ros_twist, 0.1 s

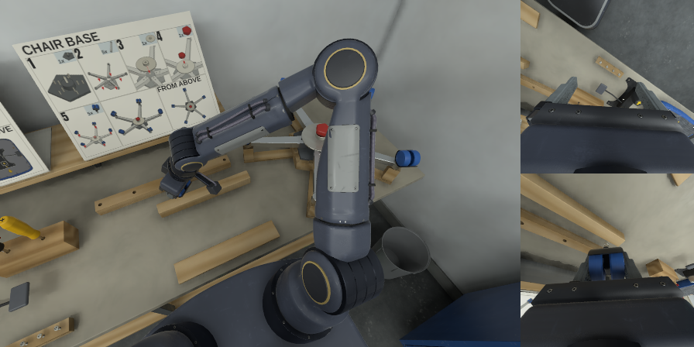R 450 30 940, 32 28 -90, -67 75 0, 49. L 228 424 1083, 0 0 -100, -48 88 0, 110. Base. Camera 37 -30 1507, 51 -24 -82, -43 -90 0

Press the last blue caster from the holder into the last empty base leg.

right_twist: {linear: {x: -0.115, y: -0.249, z: 0.022}, angular: {x: -0.01, y: 0.04, z: 0.73}}
right_gripper: {position: 0.040}
left_twist: {linear: {x: 0.000, y: 0.000, z: 0.000}, angular: {x: 0.00, y: 0.00, z: 0.00}}
left_gripper: {position: 0.110}
cmd_vel: {linear: {x: 0.000, y: 0.000}, angular: {z: 0.00}}
